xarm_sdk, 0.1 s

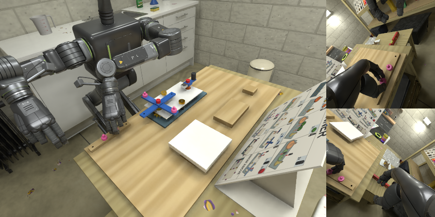R 390 -453 139, 0 0 -100, 100 0 0, 35, tips 15 22 124, 24 72 126, 6 72 125, -9 40 66, -22 39 59. L 391 -277 39, 0 0 -100, -82 57 0, 13, tips 15 -33 123, 24 -60 125, 6 -60 125, -10 -40 63, -21 -39 57. Base. Camera 879 -467 519, -57 52 -64, 72 69 -8
right.set_servo_cartesian([389.6, -452.8, 138.9, 179.8, 0.2, 89.9])
right.set_gripper_position(314)
right.move_thumb(14.9, 21.7, 124.5)
right.move_index(23.7, 72.2, 125.7)
right.move_middle(6.5, 72.1, 125.3)
right.move_ring(-9.5, 40.0, 66.3)
right.move_little(-21.6, 39.1, 59.0)
left.set_servo_cartesian([390.6, -276.7, 38.5, -180.0, 0.1, -124.5])
left.set_gripper_position(111)
left.move_thumb(15.1, -32.8, 123.4)
left.move_index(23.7, -60.4, 124.6)
left.move_middle(5.9, -60.1, 124.6)
left.move_ring(-9.7, -40.4, 63.2)
left.move_little(-21.4, -39.4, 57.2)
base.move(0.0, 0.0, 0.0)

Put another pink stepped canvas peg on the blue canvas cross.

right.set_servo_cartesian([389.6, -452.7, 138.9, 179.8, 0.1, 89.9])
right.set_gripper_position(358)
right.move_thumb(15.0, 19.0, 124.5)
right.move_index(23.7, 73.8, 125.6)
right.move_middle(6.5, 74.7, 125.2)
right.move_ring(-9.6, 39.9, 65.5)
right.move_little(-21.3, 39.1, 58.4)
left.set_servo_cartesian([390.4, -276.7, 42.3, -180.0, 0.1, -124.5])
left.set_gripper_position(0)
left.move_thumb(19.0, -62.4, 110.6)
left.move_index(20.7, -45.5, 119.0)
left.move_middle(5.0, -46.1, 117.5)
left.move_ring(-9.7, -40.4, 61.0)
left.move_little(-20.9, -39.9, 55.9)
base.move(0.1, -0.1, 0.0)
